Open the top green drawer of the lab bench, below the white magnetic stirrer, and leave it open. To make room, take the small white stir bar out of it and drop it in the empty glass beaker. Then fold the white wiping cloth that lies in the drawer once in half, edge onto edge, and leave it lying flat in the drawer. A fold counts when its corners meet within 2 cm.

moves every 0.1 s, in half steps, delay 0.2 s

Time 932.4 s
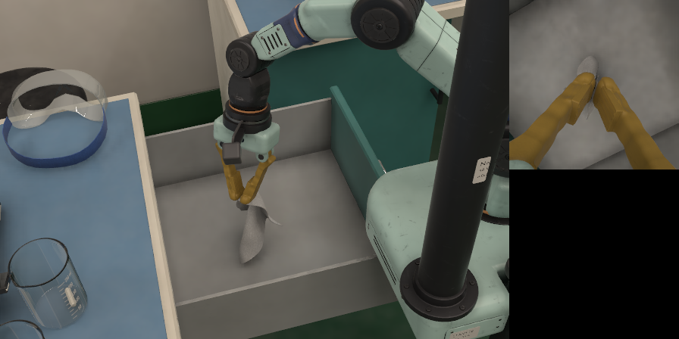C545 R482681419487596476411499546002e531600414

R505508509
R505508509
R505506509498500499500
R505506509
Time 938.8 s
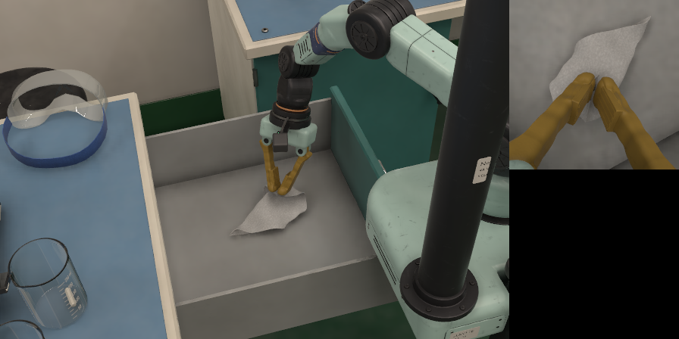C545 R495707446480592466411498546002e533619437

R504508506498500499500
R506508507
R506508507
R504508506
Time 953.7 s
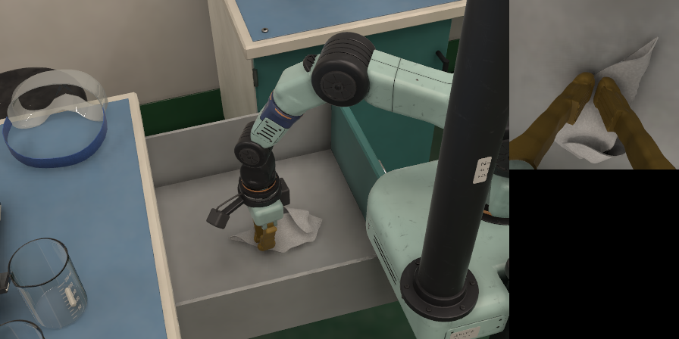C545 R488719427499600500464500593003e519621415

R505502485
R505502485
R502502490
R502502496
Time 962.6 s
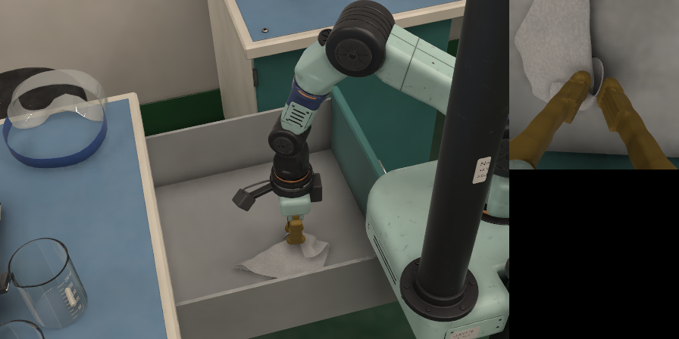C545 R502714426499600500492500600010e524610417

hold
hold
hold
hold
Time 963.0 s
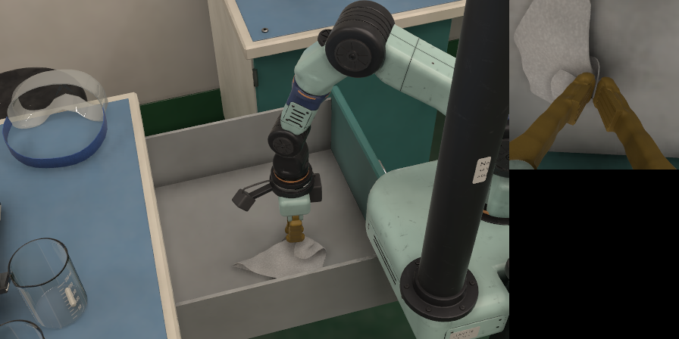C545 R502714426499600500493500600002e524610416

hold
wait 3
R499494502
R500490504
R500488504
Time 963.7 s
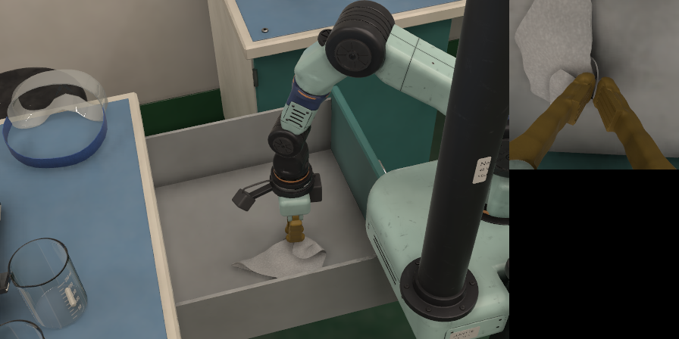C545 R502714426499600500493500600002e524610416

R500488504
R498488504
R498488504499498502500
R496488503
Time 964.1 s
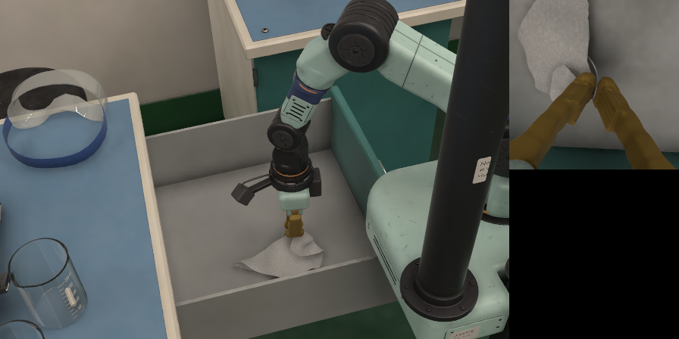C545 R501711427499600500493500600002e525609417

R498488504
R498488504
R501490503
R499488502
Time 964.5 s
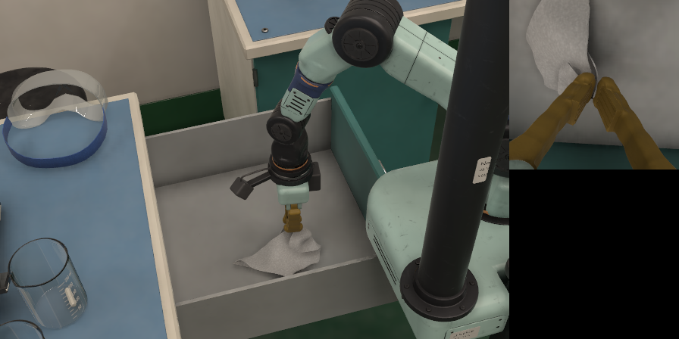C545 R501709428498600500492500600002e526607417

R498488504
R500490504
R499490506
R500490504
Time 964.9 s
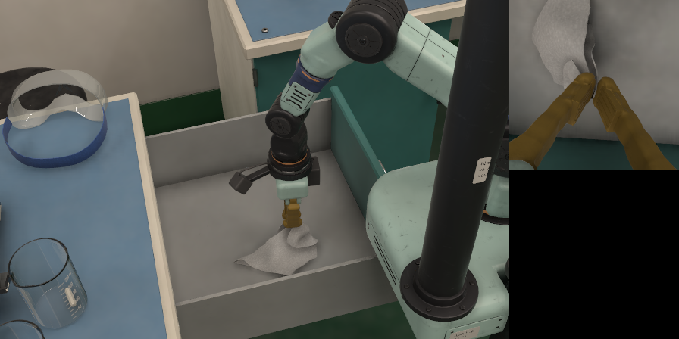C545 R501706429498600500492500600002e527606417

R497488505
R497490505
R497490505
R497490505
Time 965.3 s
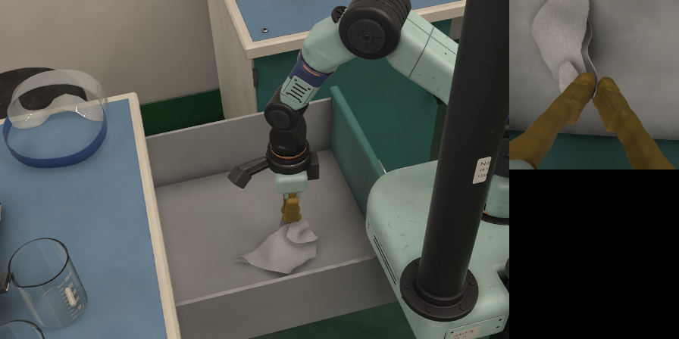C545 R500704430498600500492500600002e528604417

R497488505
R499490506500498500500
R499490506
R497490505
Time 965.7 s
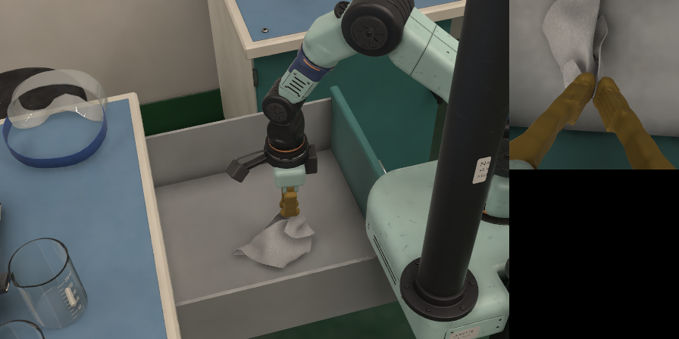C545 R500702431498600500492500600002e529603417

R497490505
R497490505
R497490507
R497492507
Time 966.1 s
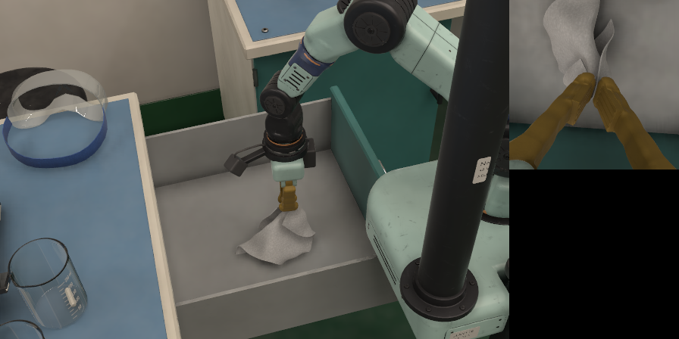C545 R499700432498600500491500600002e529603417

R496492509500498500500
R498492510
R496492509
R497494507
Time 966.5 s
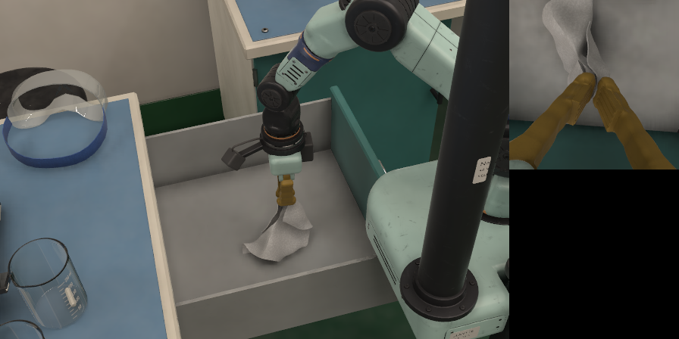C545 R499698434499600499490501600002e530602418

R497500501
R500500500
hold
hold
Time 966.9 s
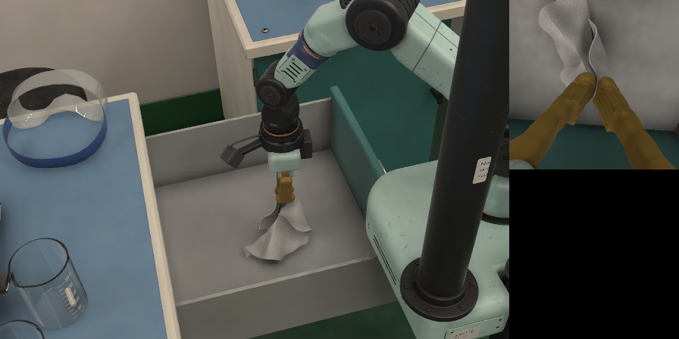C545 R498698434499600499490500599002e530602418

hold
hold
hold
hold
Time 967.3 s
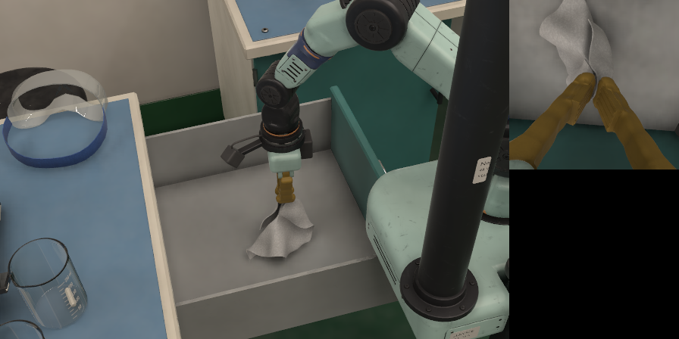C545 R498698434499600499490500600002e530602418

hold
hold
hold
hold
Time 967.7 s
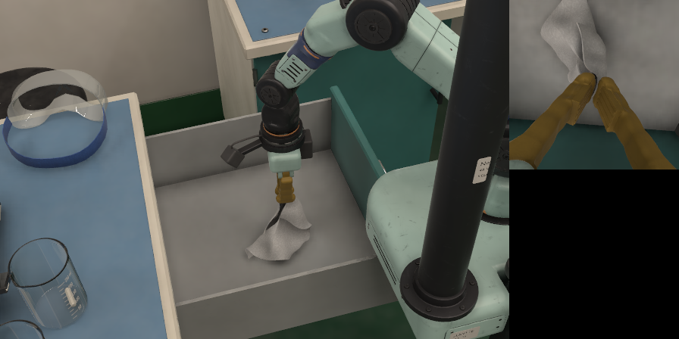C545 R498698434499600500490500600002e530602418

hold
hold
hold
hold
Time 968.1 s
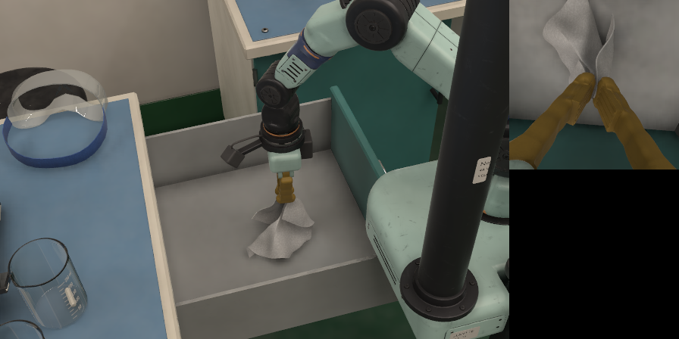C545 R498698434499600499490500600002e530602418

hold
hold
hold
hold
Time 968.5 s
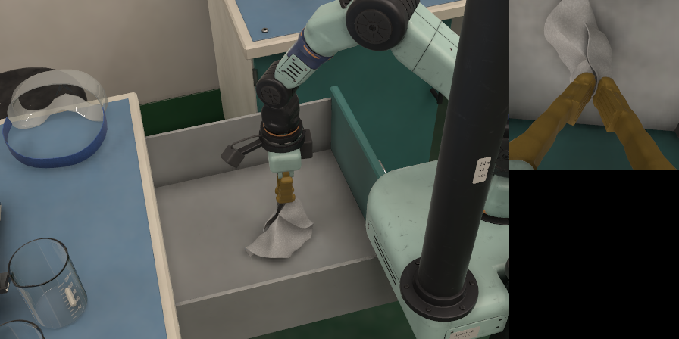C545 R498698434499600500490500600002e530602418

hold
hold
hold
hold
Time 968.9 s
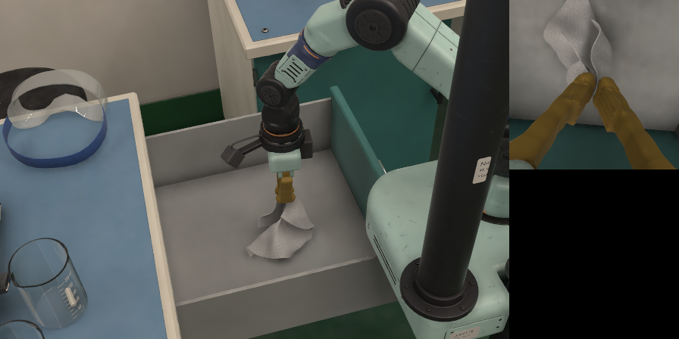C545 R498698434499600499490500600002e530602418

hold
hold
hold
hold
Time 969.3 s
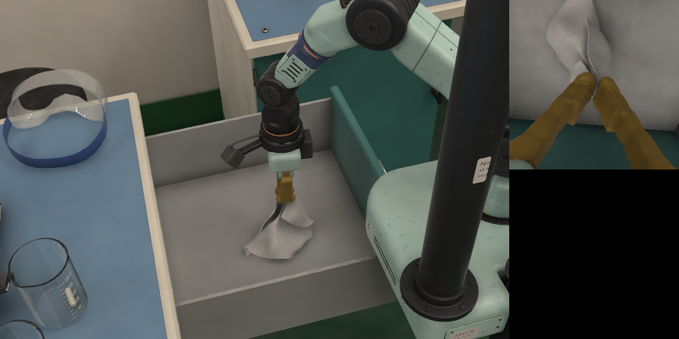C545 R498698434499600499490500600002e530602418

hold
hold
hold
hold
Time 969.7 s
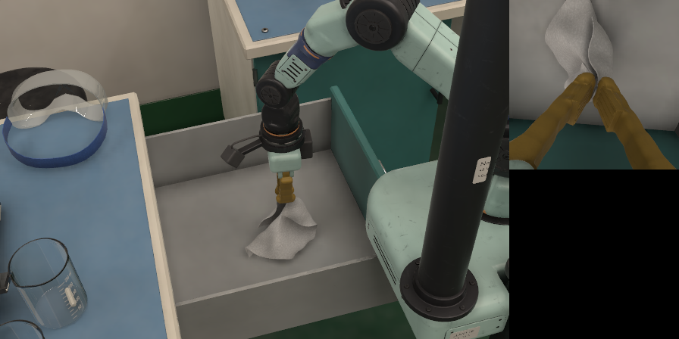C545 R498698434499600500490500600002e530602418

hold
hold
hold
hold
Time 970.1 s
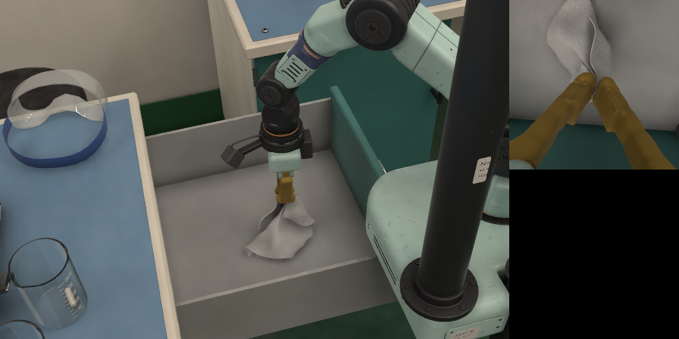C545 R498698434499600500490500600002e530602418

hold
hold
hold
hold
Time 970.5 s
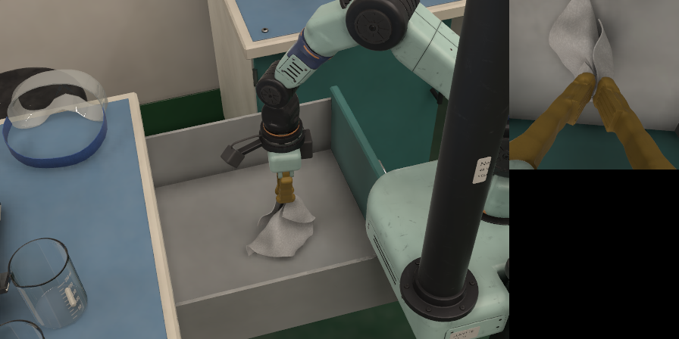C545 R498698434499600499490500600002e530602418

hold
hold
hold
hold
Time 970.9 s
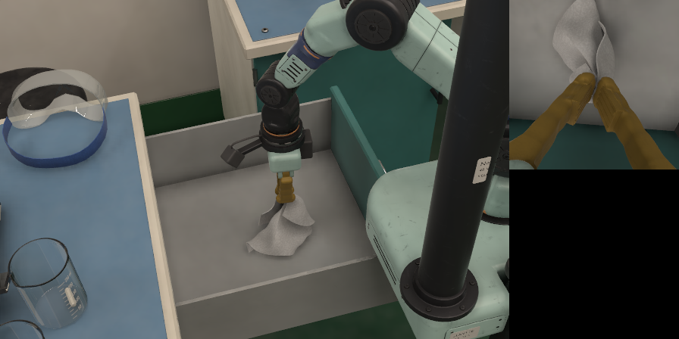C545 R498698434499600500490500600002e530602418

hold
hold
hold
hold
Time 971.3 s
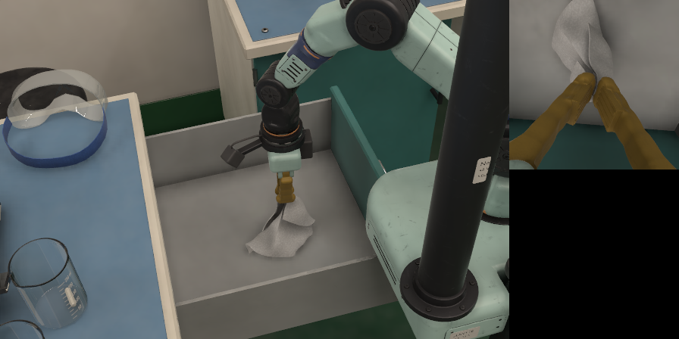C545 R498698434499600500490500600002e530602418

hold
hold
hold
hold
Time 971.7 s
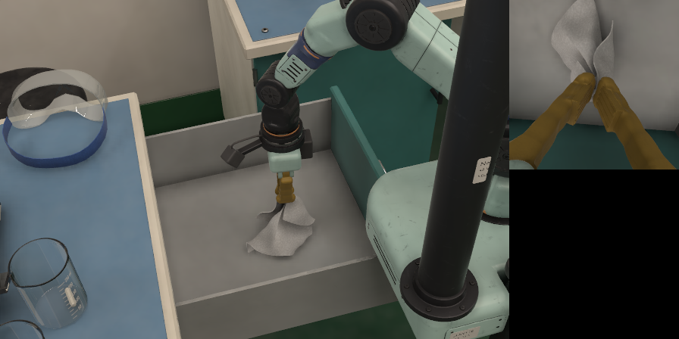C545 R498698434499600499490500600002e530602418

R499500502
R497500512
R495500520500498500500
R492500525
